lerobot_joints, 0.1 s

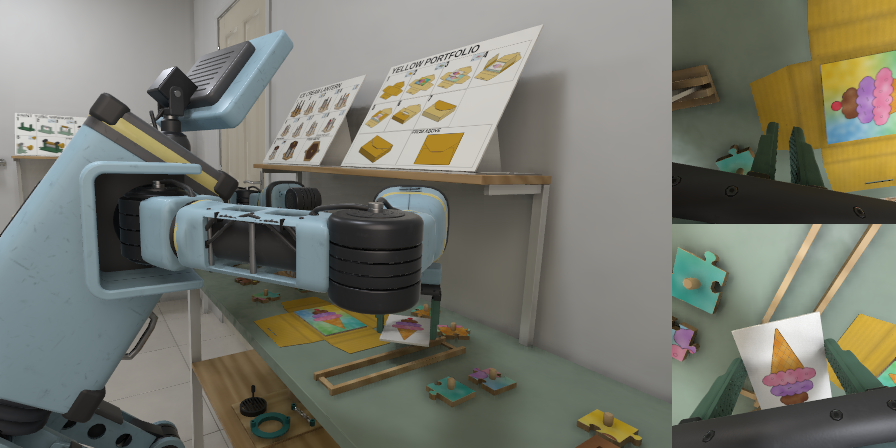R joints 123 67 -88 113 -90 91 4, 476 -344 60, 1 -1 -100, -68 74 -1, 84. L joints 115 15 -81 105 84 -98 65, 442 5 51, 0 0 -100, -41 -91 0, 14. Torso joints 306. Base. Camera -9 -869 355, 52 84 -15, 85 -53 3
{"right_j1.pos": 123.4, "right_j2.pos": 66.6, "right_j3.pos": -88.2, "right_j4.pos": 113.3, "right_j5.pos": -90.3, "right_j6.pos": 91.2, "right_j7.pos": 4.1, "right_grip.pos": 76, "left_j1.pos": 115.4, "left_j2.pos": 15.1, "left_j3.pos": -81.3, "left_j4.pos": 105.3, "left_j5.pos": 84.0, "left_j6.pos": -98.2, "left_j7.pos": 65.2, "left_grip.pos": 13, "t1.pos": 305.5, "forward.pos": 0.0, "left.pos": 0.0, "turn_left.pos": 0.0}

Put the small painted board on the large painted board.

{"right_j1.pos": 122.9, "right_j2.pos": 60.0, "right_j3.pos": -88.3, "right_j4.pos": 117.6, "right_j5.pos": -89.9, "right_j6.pos": 91.0, "right_j7.pos": 0.0, "right_grip.pos": 68, "left_j1.pos": 114.6, "left_j2.pos": 17.9, "left_j3.pos": -80.9, "left_j4.pos": 107.5, "left_j5.pos": 83.5, "left_j6.pos": -98.5, "left_j7.pos": 72.6, "left_grip.pos": 10, "t1.pos": 305.3, "forward.pos": -0.1, "left.pos": 0.1, "turn_left.pos": 0.0}
